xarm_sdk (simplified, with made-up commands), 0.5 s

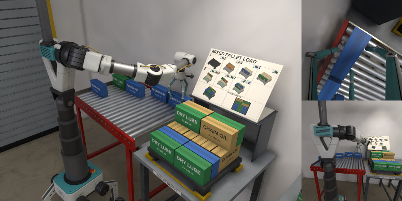R 658 -407 910, 1 0 -100, -99 15 -1, 102, tips 0 -57 200, 50 29 200, -50 28 200. Base. Camera -629 -1252 1674, 67 58 -46, 65 -76 0
arm.set_servo_cartesian([658.3, -407.4, 909.6, -179.3, -0.2, -98.6])
arm.set_gripper_position(496)
arm.move_thumb(0.0, -56.9, 200.1)
arm.move_index(50.2, 28.9, 199.6)
arm.move_middle(-50.0, 28.4, 199.6)
base.move(0.0, 0.0, 0.0)

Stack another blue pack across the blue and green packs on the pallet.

arm.set_servo_cartesian([659.9, -408.5, 896.1, -179.1, -0.2, -98.6])
arm.move_index(49.9, 28.7, 199.6)
arm.move_middle(-50.0, 28.4, 200.0)
